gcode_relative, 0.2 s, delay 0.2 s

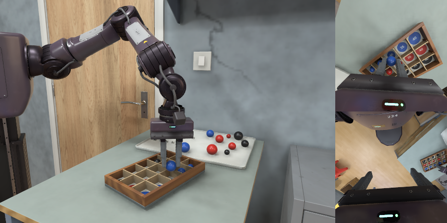R 307 17 470, 0 0 -100, 0 100 0, 110. L 486 490 69, 0 0 -100, -34 -94 0, 27. Base. Camera 1013 222 336, -88 43 -21, 44 90 1

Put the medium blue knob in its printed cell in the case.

T2 G91 G1 X-0.4 Y-0.5 Z-5.2 A0.0 B0.0 C0.0 S0.0
